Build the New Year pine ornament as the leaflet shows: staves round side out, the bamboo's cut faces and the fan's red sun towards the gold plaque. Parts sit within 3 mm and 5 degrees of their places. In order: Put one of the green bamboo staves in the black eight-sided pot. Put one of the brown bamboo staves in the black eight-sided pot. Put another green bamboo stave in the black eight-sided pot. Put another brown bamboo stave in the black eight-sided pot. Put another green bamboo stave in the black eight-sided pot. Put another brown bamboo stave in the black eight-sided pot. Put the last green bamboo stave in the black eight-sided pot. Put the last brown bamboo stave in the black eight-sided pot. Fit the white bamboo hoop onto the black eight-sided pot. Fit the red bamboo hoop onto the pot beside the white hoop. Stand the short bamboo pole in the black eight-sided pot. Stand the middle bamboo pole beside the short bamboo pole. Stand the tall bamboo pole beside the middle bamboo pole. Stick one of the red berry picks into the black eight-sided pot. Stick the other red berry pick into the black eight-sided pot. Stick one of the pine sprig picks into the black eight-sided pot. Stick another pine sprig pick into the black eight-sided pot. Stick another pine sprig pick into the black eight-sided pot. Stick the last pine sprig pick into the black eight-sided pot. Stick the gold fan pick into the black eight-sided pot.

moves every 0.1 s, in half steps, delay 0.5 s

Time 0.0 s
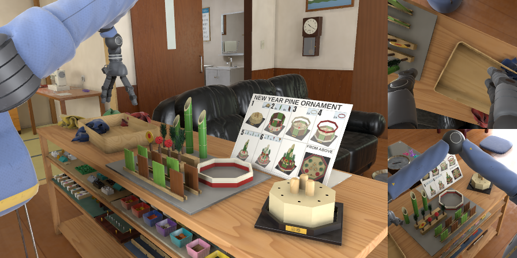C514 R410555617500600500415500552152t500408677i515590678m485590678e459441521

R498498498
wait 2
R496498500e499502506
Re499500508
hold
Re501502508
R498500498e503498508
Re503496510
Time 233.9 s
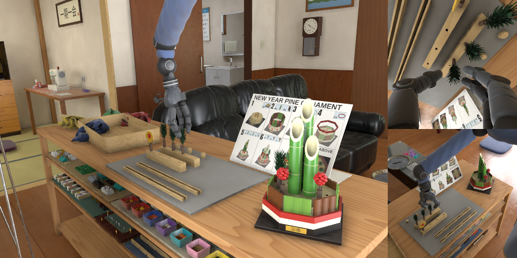C514 R482580563517598494532500595044t500466676i515533678m485532678e501441482

Rt500502500i500498500m500497500
Rt500503500i500496500m500497500
Rt500505499i500496499m500496499
Rt500514495i500490497m500489496
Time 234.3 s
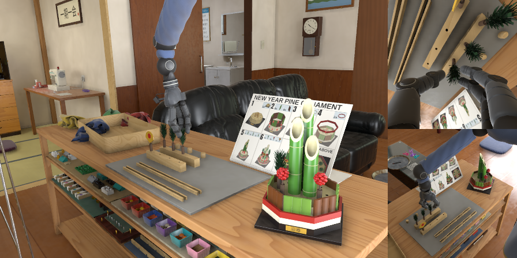C514 R482580563517598494532500595032t500472676i515527677m485526678e501441482

Rt500518493i500487496m500486495
Rt500515494i500489496m500488496
Rt500515495i500488496m500487496
Rt500514495m500488496
Ri500489497
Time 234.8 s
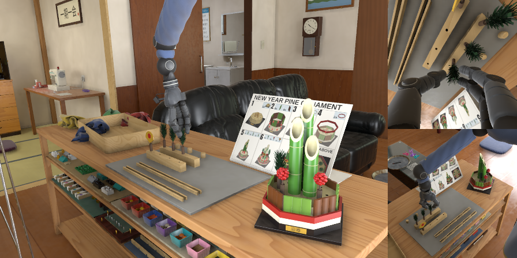C514 R482580563517598495532500595024t500476676i515523678m485523678e501441482

R498494500t500513496i500490497m500489497
R496474500t500512496e506482497
R498450500e511464493
R507424489500504500500t500511496i500491497m500490497e522450480
R522412472498508500500m500491497
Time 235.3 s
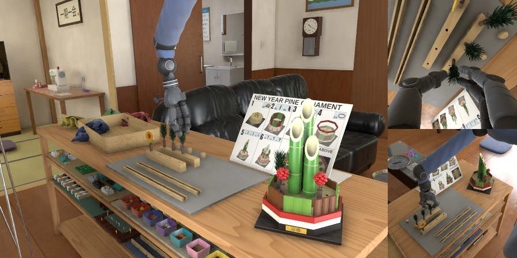C514 R482580563517598495532500595022t500478675i515523677m485522677e501441482

R547432444500516500500t500510497i500492498
R571462414500524500500e558478411
R581482399498528500500t500509497i500493498e558486401
R583484396498530500500m500492498e553486397
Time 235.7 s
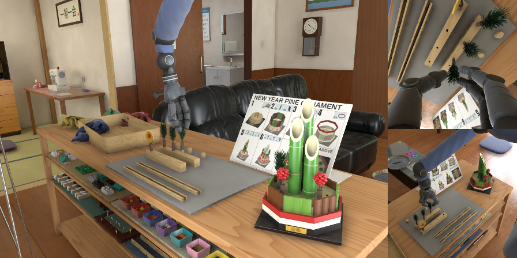C514 R483574563517598495533499595022t500478676i515523677m485522678e501437481

R581484399498530500500t500509497e549488393
R581486399498528500500t500508497i500494498m500493498e545494392
R581484399498528500500e539494394
R581484399498528500500e533490393
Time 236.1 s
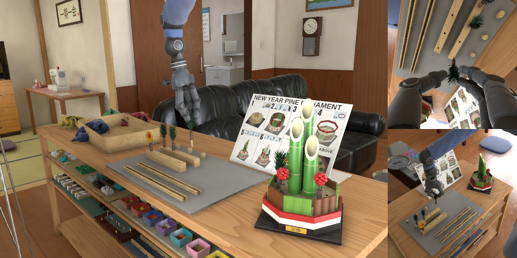C514 R496562546516598492547499588022t500477676i515523678m485522678e514428464

R581484399500528500500e531488395
R579486399500530498500e525494393
R579486399498530498500
R584480400498528500500
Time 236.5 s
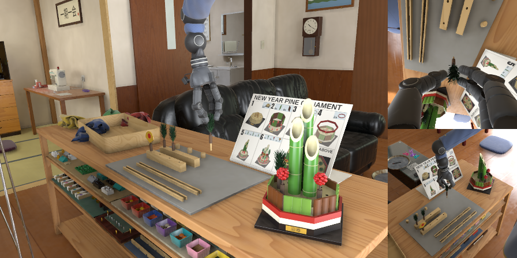C514 R512559528514598489562499578023t500477676i515523678m485522678e521426448

R581486399498528500500
R581484399500528498500e508486407
R579484399500528498500e504482413
R578484403500528498500e503490417
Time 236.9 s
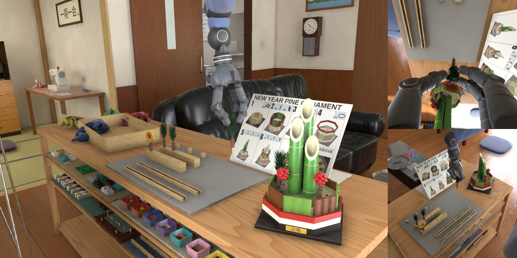C514 R530556506512598487578499563023t500477676i515523678m485522678e528424426

R567496412498524500500e502504432
R552506429498518500500
R532516453498510498500
R516520473500504498500
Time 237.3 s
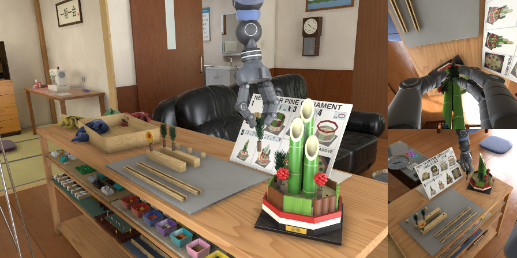C514 R548553485509598484589500546023t500477676i515523678m485522678e530422405

R501516490
hold
hold
hold
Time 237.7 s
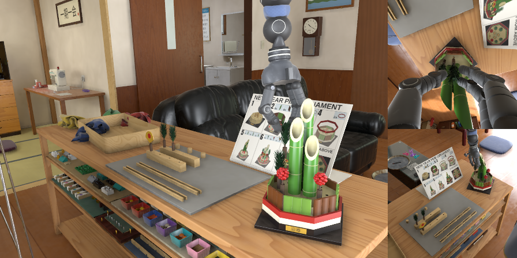C514 R562554468505598483595500531023t500477676i515523678m485522678e530421391

hold
hold
R498496502
hold
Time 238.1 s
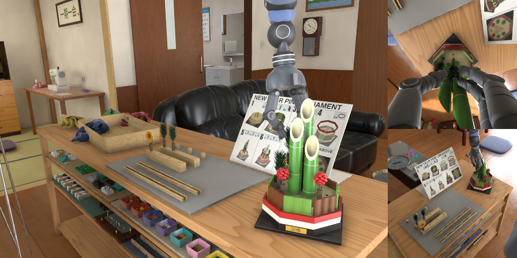C514 R563557465506598483595500530023t500477676i515523678m485522678e530423389

hold
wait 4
R494502501
R494506503
R494510503
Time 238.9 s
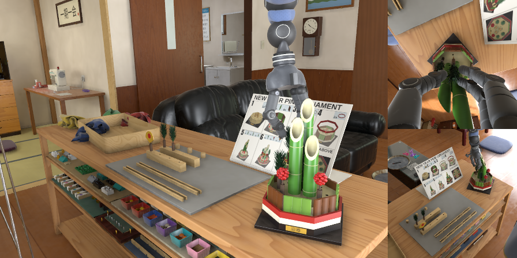C514 R563557466506598483595500530023t500477676i515523678m485522678e530423389

R494508505
R494508505
R494508503
R494508501
R496508498
R498508496
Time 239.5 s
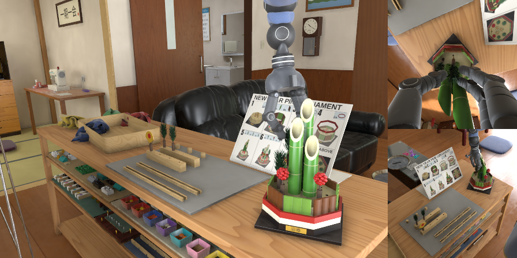C514 R562558466506598483595500530023t500477676i515523678m485522678e530424390

R498510496
R498510496e500506502
R498508496e500502502
R498506498
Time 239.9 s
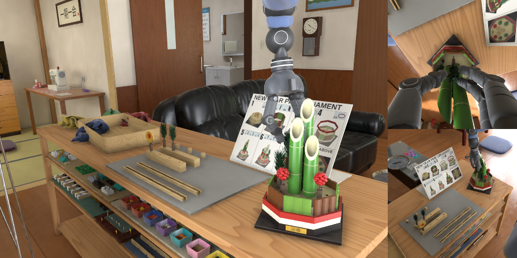C514 R562561467506598483595500530023t500477676i515523678m485522678e530425391

R498508498
hold
R498500498
hold
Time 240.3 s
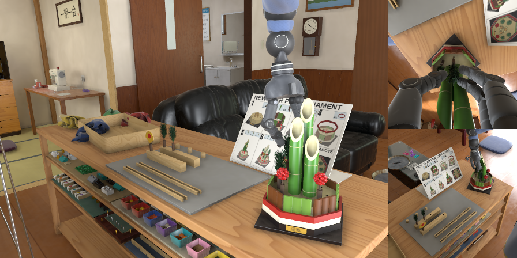C514 R562563466506598483595500530023t500477676i515523678m485522678e530426391

hold
R498504500
R498510500
R496516500
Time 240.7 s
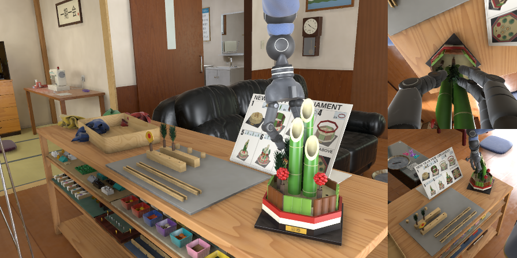C514 R562565466506598483595500530023t500477676i515523678m485522678e530426391

R496518500
R496520500
R496516500
R496508500
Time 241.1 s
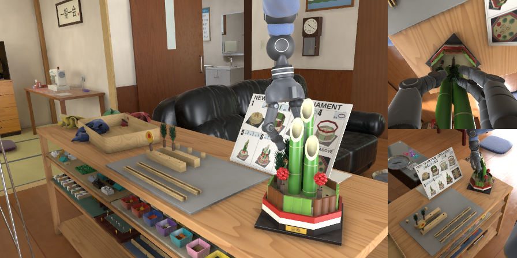C514 R562566465506598483595499530023t500477676i515523678m485522678e530427391

Rt500506498i500495499m500494498
Rt500502500i500498500m500498500
Rt500499500i500501500m500501500
Rt500498500i500502500m500502500
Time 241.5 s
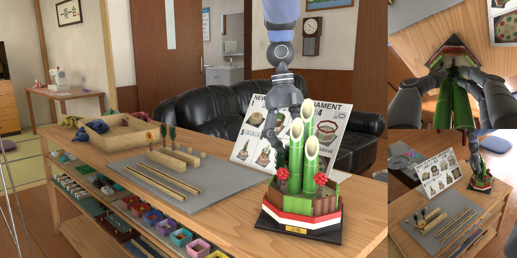C514 R562570465506598483595500530023t500477676i515523678m485522678e530429392

Rt500497500i500504500m500504500
Rt500496500i500505500m500505500
R498498500t500494500i500506500m500506500
Ri500503500
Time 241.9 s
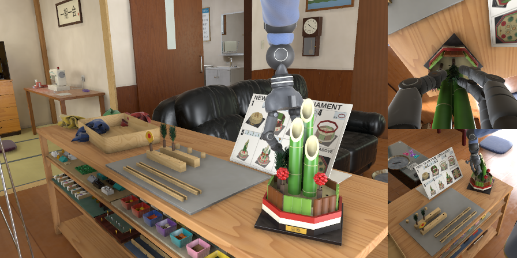C514 R562571465506598483595499530024t500476676i515523678m485523678e530430393

hold
hold
hold
hold
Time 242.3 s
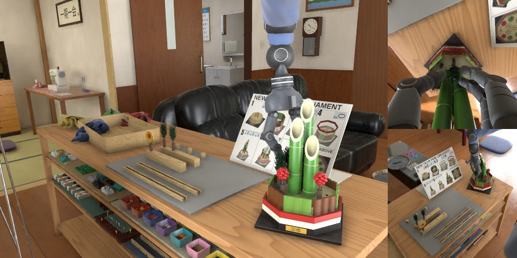C514 R562572465506598483595500530031t500473676i515527678m485527678e530430393

R496474500t500499501
R494448503t500496501i500503500m500503500
R487426517500492500500e501464494
R473424536500482500500t500498500m500502500e503460510
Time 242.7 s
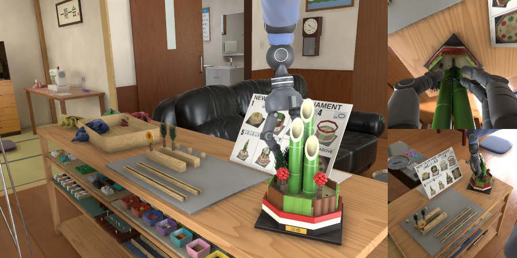C514 R562572466506598483595499530038t500469676i515530678m485530678e530430393

R449452565500462500500e503472532
R431490582498442500500
R424508591498432500500
R422510593500430502500e500500564
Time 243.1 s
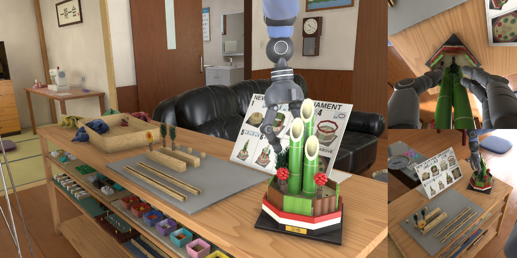C514 R562563466506598483595499532043t500466677i515531678m485532678e530426391

R421508589500430502500
R421508589500430500500
R421508589500432500500e495502561
R422508591500432502500e493500563
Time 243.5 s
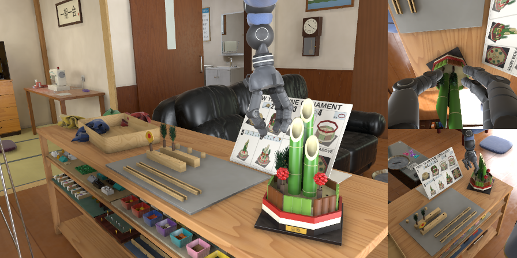C514 R551558480512598486580499560044t500466677i515533678m485532678e530422397

R423508589500432502500e491500561
R423510589500430500500e491502561
R423508589502430500500e489500559
R423508589502432502500e487500559
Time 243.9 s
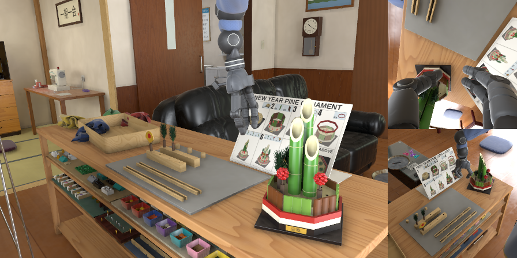C514 R534561501517598493535500594044t500466677i515533678m485532678e529421416

R423508589500432502500e485504562
R424506591500430500500e481504564
R426508591502430500500e479500564
R423510589502430500500e478500566
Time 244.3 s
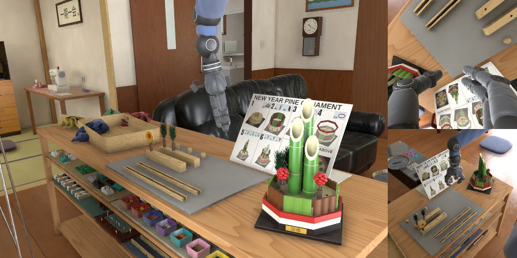C514 R520563518518598501491501600044t500466677i515533678m485532678e527421428

R425510587500432500500e474504567
R425506589500432502500e470500569
R424510591500430502500e466502571
R425508589502432500500e462498572
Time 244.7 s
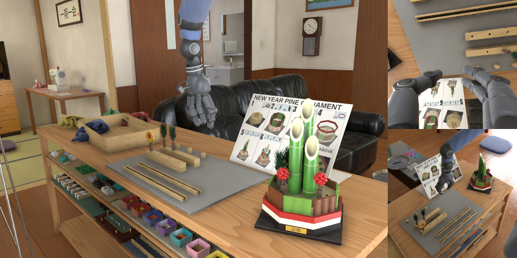C514 R504565537515598509443501582044t500466677i515533678m485532678e523421443

R431506582502438500500
R442506571500446500500
R458504552500460500500
R471502533502472500500
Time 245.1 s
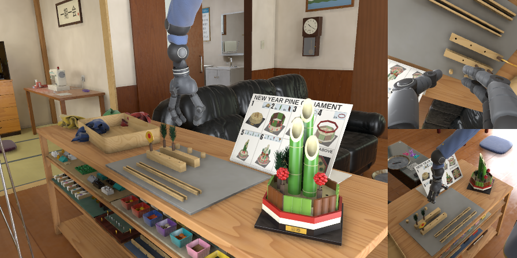C514 R486568559507599515408500539044t500466677i515533678m485532678e514420464

R483500516e507534487
hold
R498500498500500502500
hold
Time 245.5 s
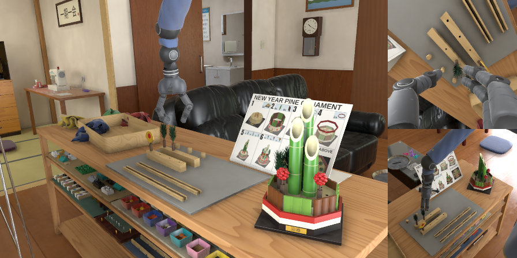C514 R475569573501599516400500503044t500466677i515533678m485532678e507420476

hold
hold
hold
hold
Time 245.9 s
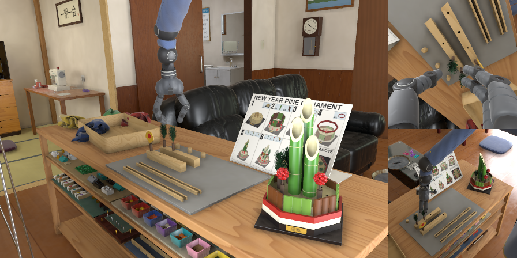C514 R473570575499599517400500494044t500466677i515533678m485532678e506424477

R498500498
hold
hold
R498498500
hold
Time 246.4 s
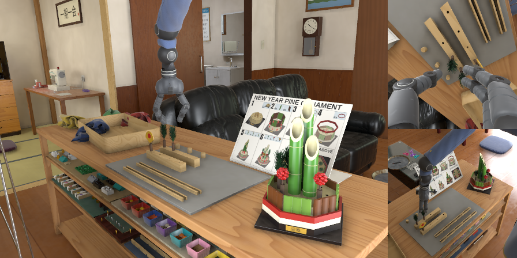C514 R472569576499599517400500494044t500466677i515533678m485532678e506424477

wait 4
R498512502
R500528504
R498540504500500498500
R498540502
R498530500
R498522498
